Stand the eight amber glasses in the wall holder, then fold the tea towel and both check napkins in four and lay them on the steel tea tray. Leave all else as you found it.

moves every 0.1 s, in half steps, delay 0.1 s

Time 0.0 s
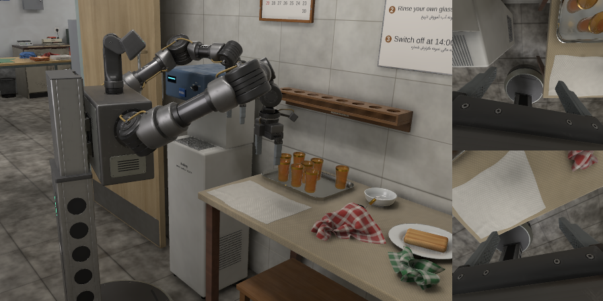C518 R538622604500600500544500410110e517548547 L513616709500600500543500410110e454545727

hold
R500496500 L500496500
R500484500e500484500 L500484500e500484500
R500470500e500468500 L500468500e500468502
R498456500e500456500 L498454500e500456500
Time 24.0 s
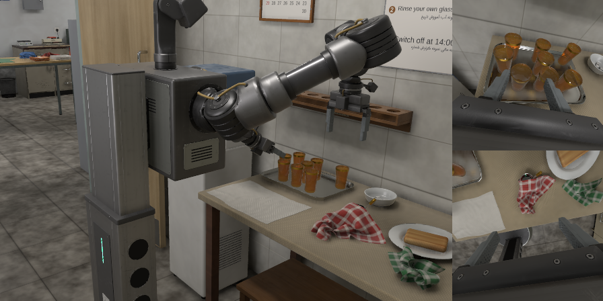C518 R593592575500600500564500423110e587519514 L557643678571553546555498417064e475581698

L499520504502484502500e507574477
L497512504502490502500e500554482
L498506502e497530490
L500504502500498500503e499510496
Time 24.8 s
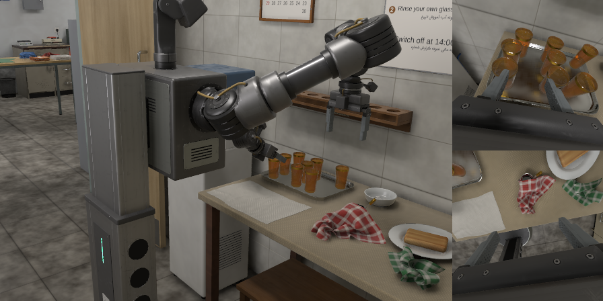C518 R593592575500600500564500423110e587519514 L557647679566553554564500423063e475592694

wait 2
L493498507
L486498514502500500504e480504513
L477500523e465504522
L472502531500500500507e458496529
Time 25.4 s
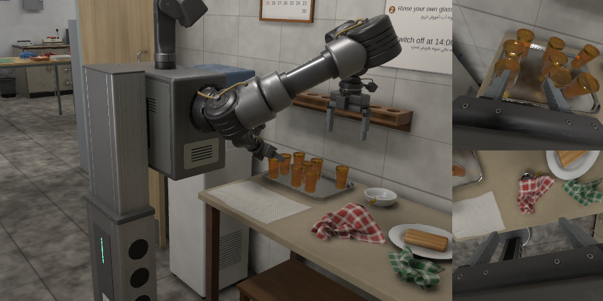C518 R593592575500600500564500423110e587519514 L555647680565553554563500423067e471593697

L473506539e461470533
L482512542e476448529
L501522536e498446514
L518530531e516458500
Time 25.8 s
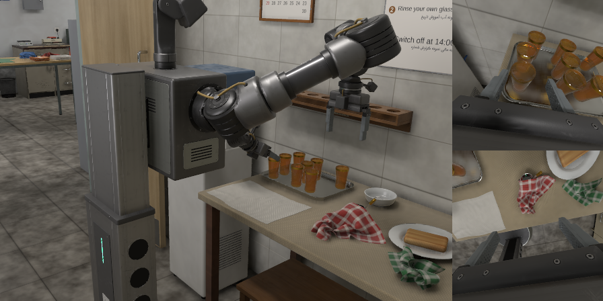C518 R593592575500600500564500423110e587519514 L551648688565553554564500423070e466587702

L527532526500500500500e525472493
L527530524
L520522519
L513516512
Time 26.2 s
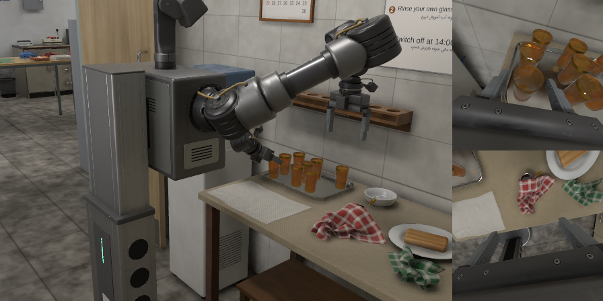C518 R593592575500600500564500423110e587519514 L556655693565553554564500423070e471581701

L505508505
L502502500
hold
hold
hold
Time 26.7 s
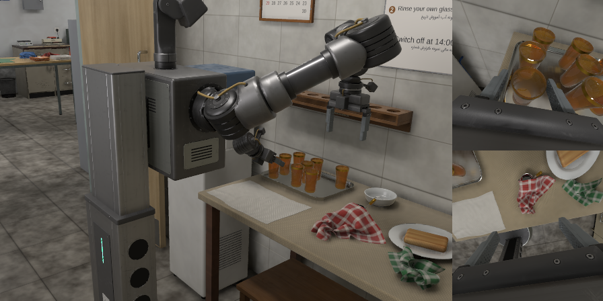C518 R593592575500600500564500423110e587519514 L557657695565553554564500423070e472581700

hold
hold
L498500500
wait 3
L500500500500500500497
hold
L500500500500500500497
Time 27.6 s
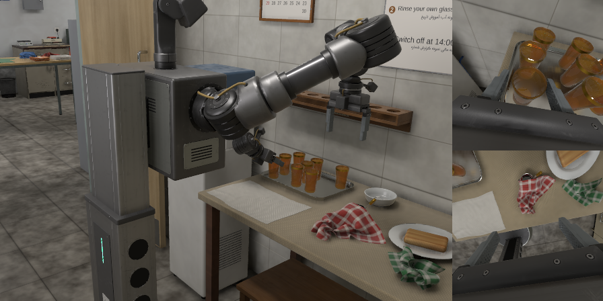C518 R593592575500600500564500423110e587519514 L557657695565553554564500423067e472581700

hold
L500500500500500500497
hold
L500500500500500500497
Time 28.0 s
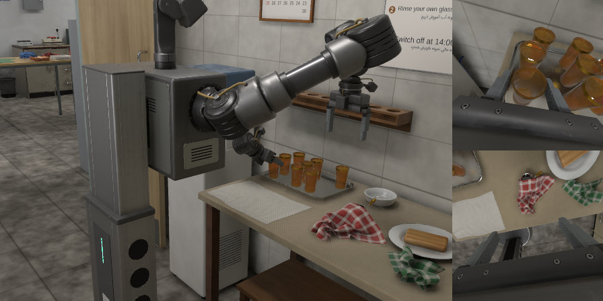C518 R593592575500600500564500423110e587519514 L557657695565553554564500423061e472581700

hold
L500500500500500500497
hold
L500500500500500500497
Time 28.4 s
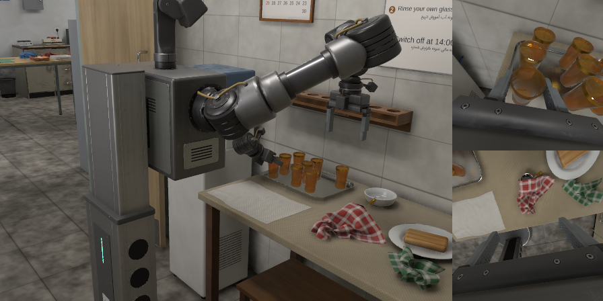C518 R593592575500600500564500423110e587519514 L557657695565553554564500423053e472581700

hold
L500500500500500500497
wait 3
L498488500
L498476500
L500460500
L500448500e491484509
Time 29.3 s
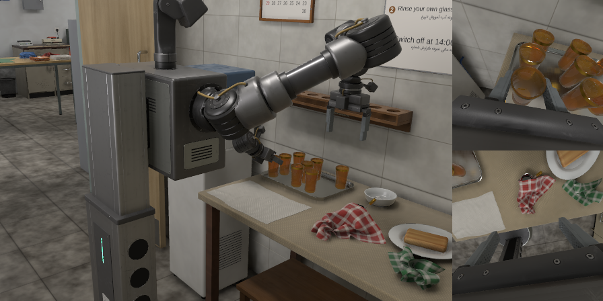C518 R593592575500600500564500423110e587519514 L557654695565553554564500423053e470581701

L500434500e493478509
L502420500
L506408499
L512402500e502492502
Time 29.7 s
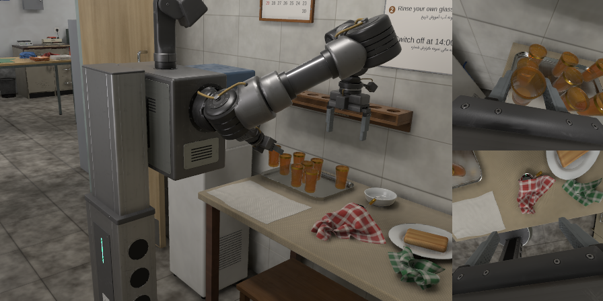C518 R593592575500600500564500423110e587519514 L557639695565553554563500423053e468577703

L522400501500504498500e506476499
L532404500500506500500e516458498
R500500500 L538404501500506500500e519448490
L544404500500506500500e522442489
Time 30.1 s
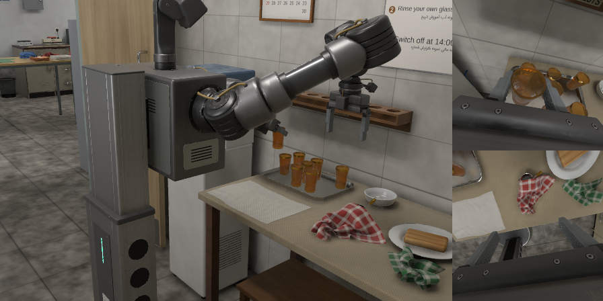C518 R593592575500600500564500423110e587519514 L562619695567553552561500421053e471569702

L546406500502506500500e524444485
L546404500502506500500e520442487
Re500498500 L544408500500508500500e516444486
L544404502500508498500e512444485
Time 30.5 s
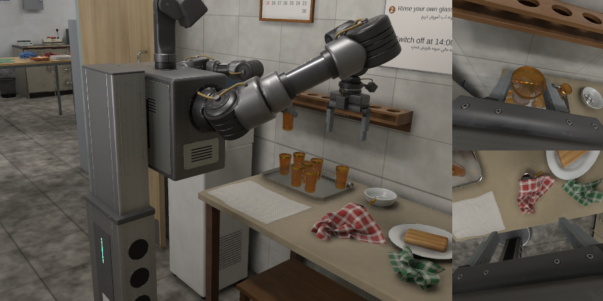C518 R594592575500600500564500423110e587518514 L572599695569553549557500418053e475557699

L542412500500506500500e519450478
L546404500500506498500e519446476
L550410503500508500500
L555418511500508500500
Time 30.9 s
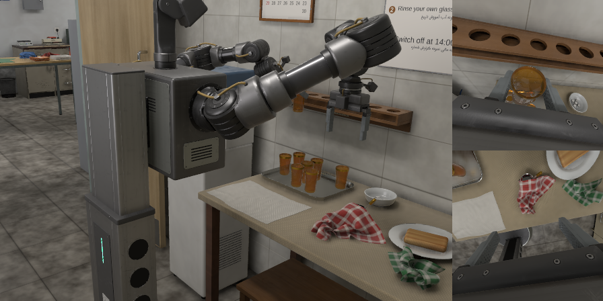C518 R593592575500600500564500423110e587519514 L582580695572553545553500415053e479547694

L568436523500508500500
L576460536500506498500
R500500500 L579482543500504498500
L575500544500504498500
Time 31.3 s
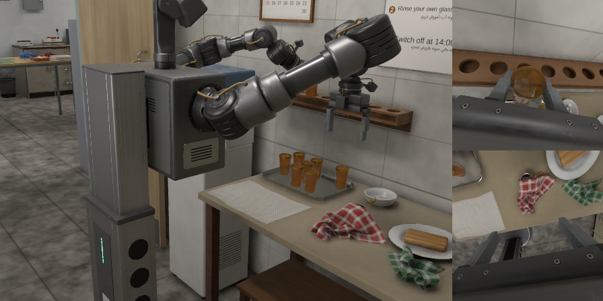C518 R593592575500600500564500423110e587518514 L594569699574553541549500413053e485543688

L561508538
L548510533502502498500
L533506525502502500500
L522504519
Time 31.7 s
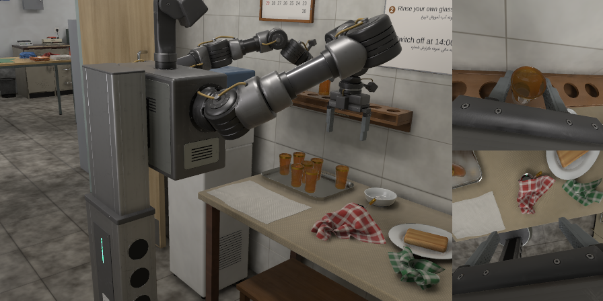C518 R593592575500600500564500423110e587518514 L609570708575553540546500411053e496544675

L511502510
L504502503500500498500
hold
hold
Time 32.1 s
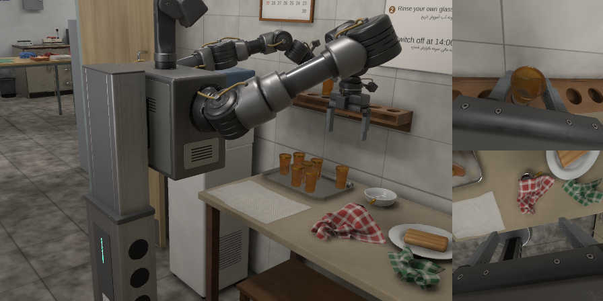C518 R593592575500600500564500423110e587518514 L611570709575553539546500411053e498544673

hold
L500502500
L500506500
L500510500
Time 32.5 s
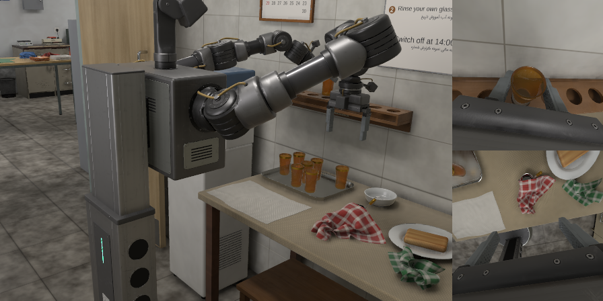C518 R593592575500600500564500423110e587518514 L611571709576552539546500411053e498544673

L498512500
L498512500
L498512500
L500510500
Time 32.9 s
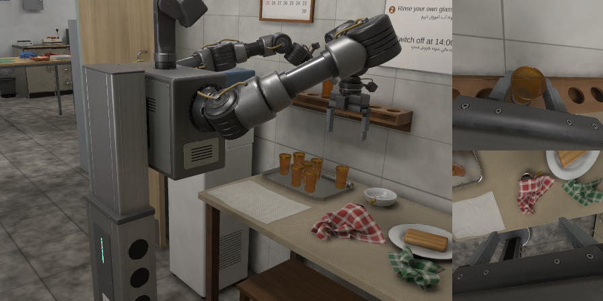C518 R593592575500600500564500423110e587518514 L611573709576552539546500411053e497546674

L500510500
L500510500
L500512500
L500512500
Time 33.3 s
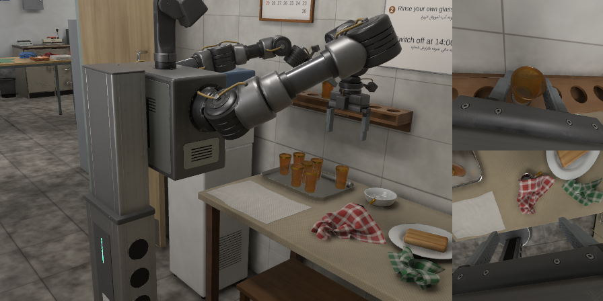C518 R593592575500600500564500423110e587518514 L611575709576552539546500411053e497548675

L498512500e499500504
L498510500
L498510500
L500510500
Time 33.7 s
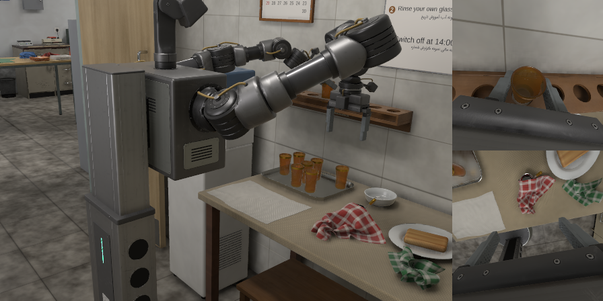C518 R593592575500600500564500423110e587519514 L611578709576552539546500411053e497548676

L500508500
L500506500
L498504500
L498504500
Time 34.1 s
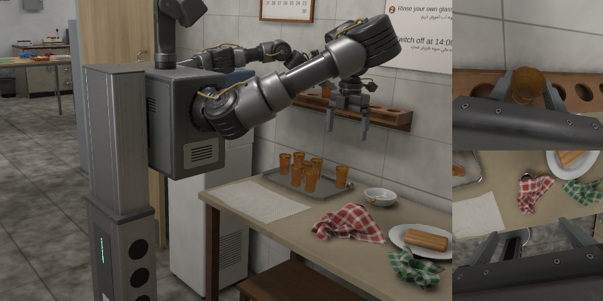C518 R593592575500600500564500423110e587519514 L611580709576552539546500411053e497549677

L498504500
L500506500
L500506500
L500500500
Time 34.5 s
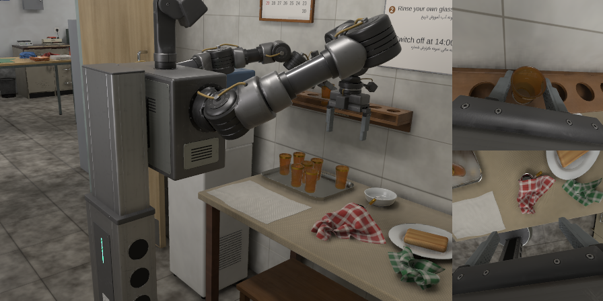C518 R593592575500600500564500423110e587519514 L611580709576552539546500411053e496550677

hold
hold
L498500500
hold
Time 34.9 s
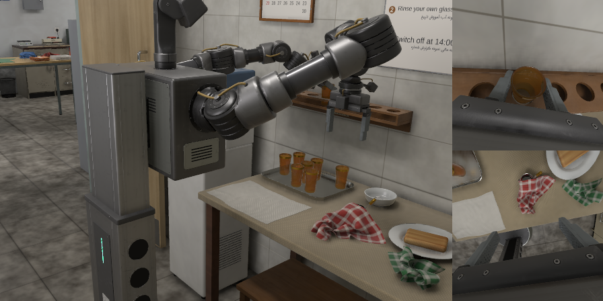C518 R593592575500600500564500423110e587519514 L611580709576552539546500411053e496550677

hold
L498500500500500500511
hold
hold
hold
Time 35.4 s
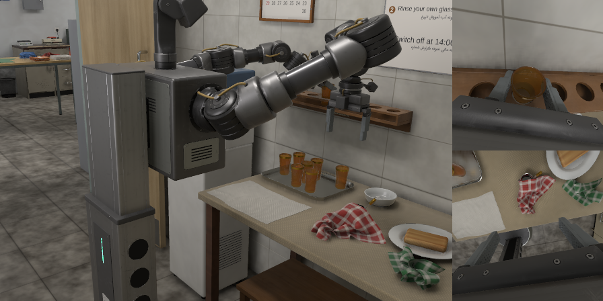C518 R593592575500600500564500423110e587519514 L611581709576552539546500411064e496550677

hold
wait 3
L502498500
hold
hold
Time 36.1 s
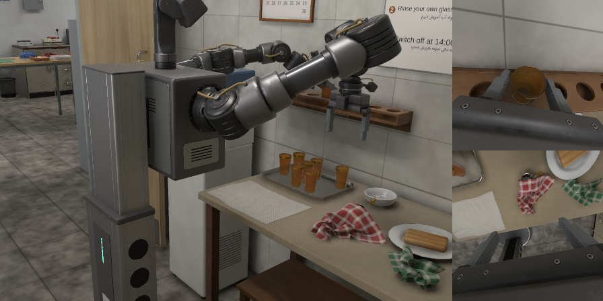C518 R593592575500600500564500423110e587519514 L611580709576552539546500411064e497550677

hold
L491496495
L481494491
L468490486
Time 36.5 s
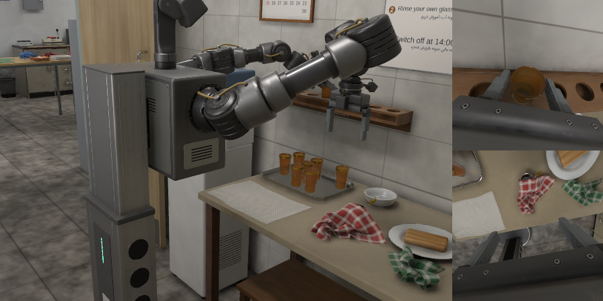C518 R593592575500600500564500423110e587519514 L611580709576552539546500411064e496550678

L457488478
L441490470
L432500467500496502505
L428524468500492502500e456508541
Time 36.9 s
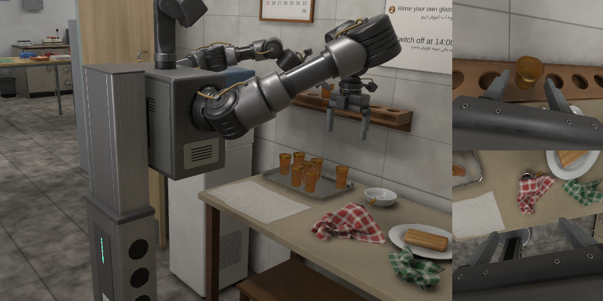C518 R593592575500600500564500423110e587519514 L600578704576552540546500411064e485549689

L427550470498488502503e467520534
L427566474498484502500e472532527
L429572474500484500500e479538521
L432574479500484500500e488538515
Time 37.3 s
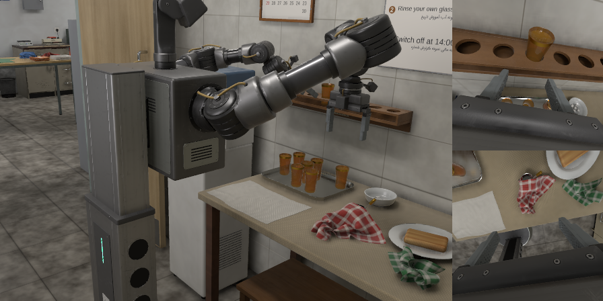C518 R593592575500600500564500423110e587519514 L586586699572553545553500415068e480553695

L436580481500484502503
L441586486498486502500
L451590491498490502500
L460594499
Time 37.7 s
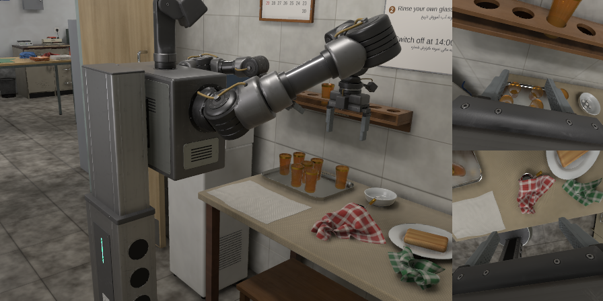C518 R593592575500600500564500423110e587519514 L572604695567553553562499422070e477565698

L467598504e474554511
L473600508e470550514
L479598509e470546514
L481592510e470542512
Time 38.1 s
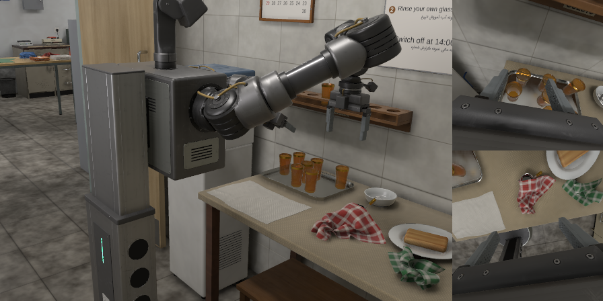C518 R593592575500600500564500423110e587519514 L565625696565554554564500423070e472576701

L483584510e475532507
L485570508e481522508
L489556507e490514501
L493540505
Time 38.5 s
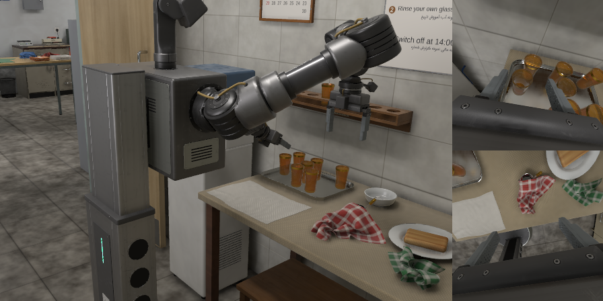C518 R593592575500600500564500423110e587518514 L562640698565554554564500423070e468581702

L496528503
L496514501
hold
hold
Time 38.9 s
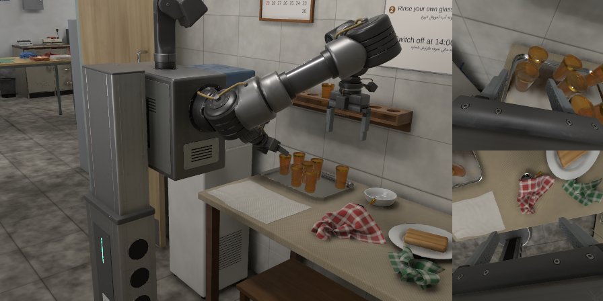C518 R593592575500600500564500423110e587519514 L561646698565554554564500423070e467582702

hold
L505506505
L513514510
L520524515
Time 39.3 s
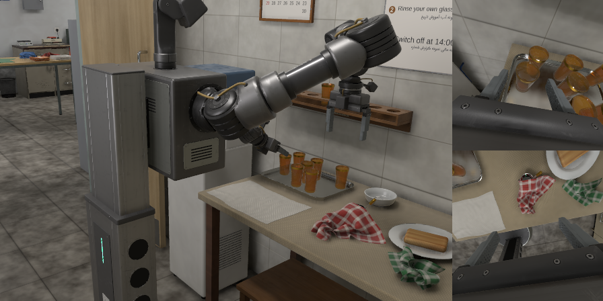C518 R593592575500600500564500423110e587519514 L562647699565554554564500423070e468582702

L526530520502500500500
L529532524502500498500e524502485
L527532524
L522526517
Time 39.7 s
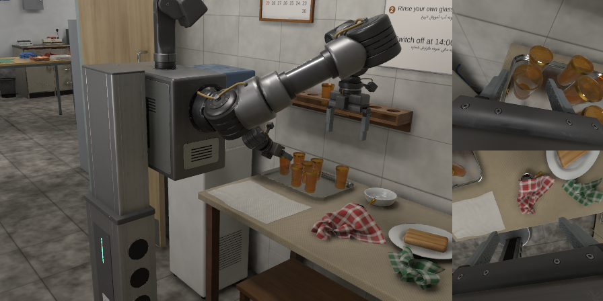C518 R593592575500600500564500423110e587518514 L568654704566553554564500423070e473584699

L515518512
L507508507
L502502502
hold
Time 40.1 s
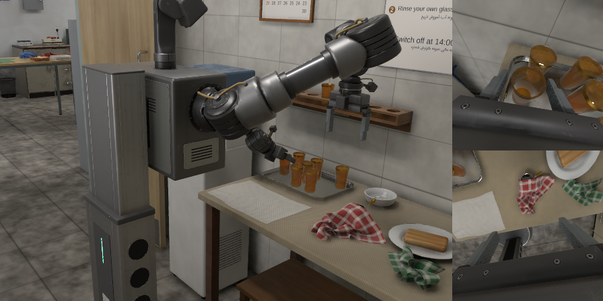C518 R593592575500600500564500423110e587519514 L570657706566553554564500423070e474585698

hold
L500500500500500500497
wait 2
L500500500500500500497
hold
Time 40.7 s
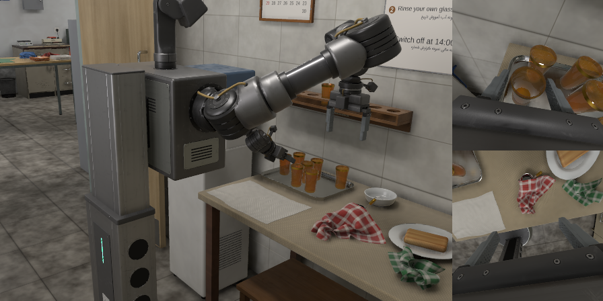C518 R593592575500600500564500423110e587519514 L570657706566553554564500423064e474585697

L500500500500500500497
hold
L498500500500500500497
hold
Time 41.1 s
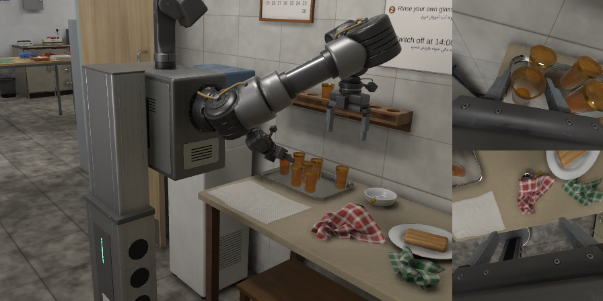C518 R593592575500600500564500423110e587519514 L570657706566553554564500423058e474585697

L500498500500500500497
hold
L500500500500500500497
hold
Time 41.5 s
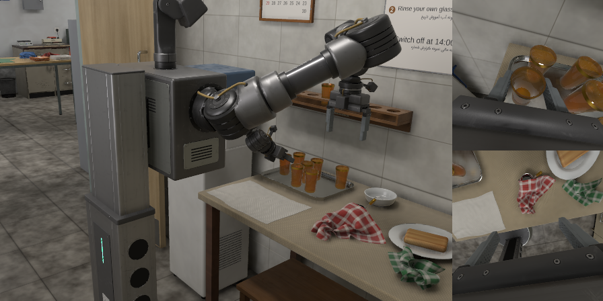C518 R593592575500600500564500423110e587519514 L570657706566553554564500423053e474585698

L500500500500500500497
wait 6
L500502500
hold
hold
L498492500
L498480500
L500460502
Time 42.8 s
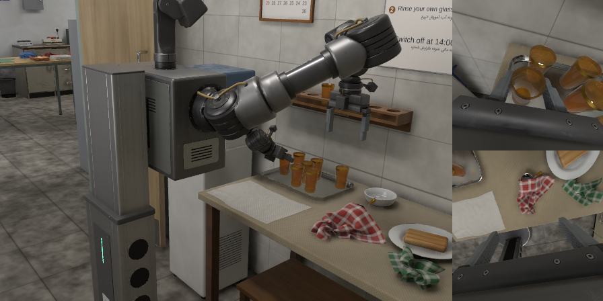C518 R593592575500600500564500423110e587519514 L570655706566553554564500423052e473584698

L500446500e495472509
L500430500e495464509
L502416500e492460513
L502408502e492458511
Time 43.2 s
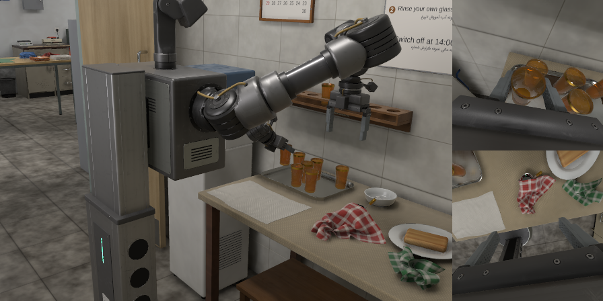C518 R593592575500600500564500423110e587519514 L570644706566553554563500423052e472580700

L504398503e497452508
L506394503
L508396501500502502500
L512396504500504502500e502446498
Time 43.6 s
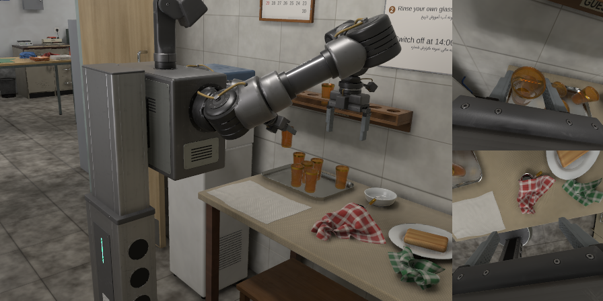C518 R593592575500600500564500423110e587519514 L571620706566553553563500422052e471568702

L512394504500504500500e503434496
L512396504500504500500
L512396504500504500500
L512396504500504500500
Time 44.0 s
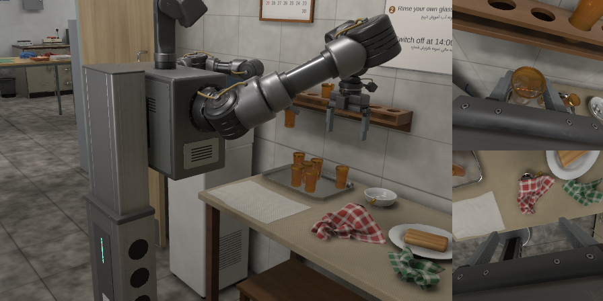C518 R593592575500600500564500423110e587519514 L574601707567553551560500420052e471558702

L514396504e504438486
L515398506500504500500e506440485
L523402511500504500500e509444481
L539418525500504500500e517458476
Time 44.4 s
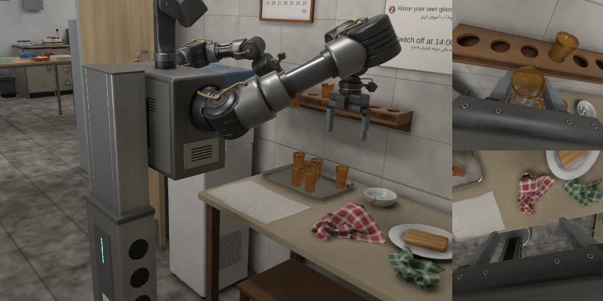C518 R593592575500600500564500423110e587519514 L577578708569553549558500419052e473544698

L557440542e528472469
L566472551500504500500e538492469
L568496553e545504466
L560508548
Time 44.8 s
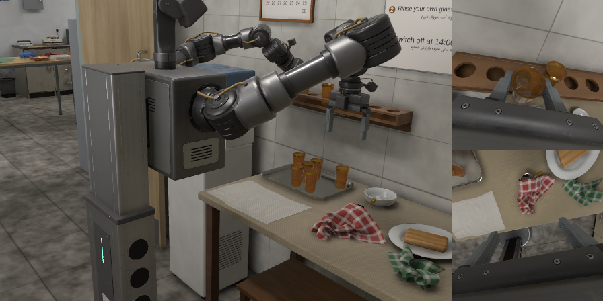C518 R593592575500600500564500423110e587518514 L590570718570554547556500417052e481540691

L547508539502500498500
L533506527
L522504519
L511504511
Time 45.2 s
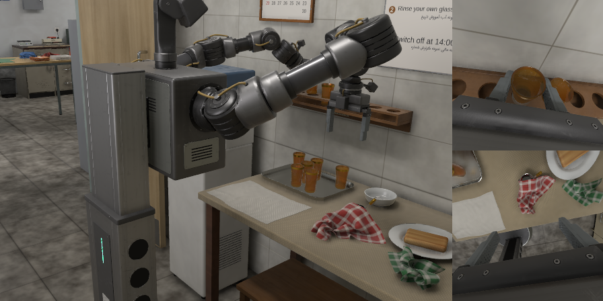C518 R593592575500600500564500423110e587518514 L598571724570553547556500417052e488542685

L503502504
hold
hold
L498500500500502500500
L498504500
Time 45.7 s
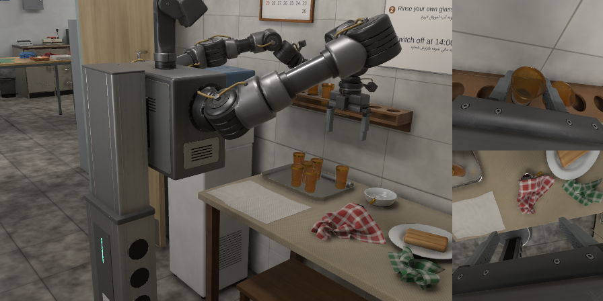C518 R593592575500600500564500423110e587518514 L599572725570553548556500417052e489543684

L500510500
L500512500
L500512500
L500510500
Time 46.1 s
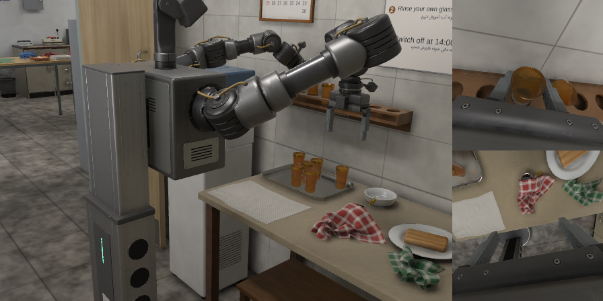C518 R593592575500600500564500423110e587518514 L599574725571553547555500417052e488544685

L498510500
L498510500
L498512500
L500512500
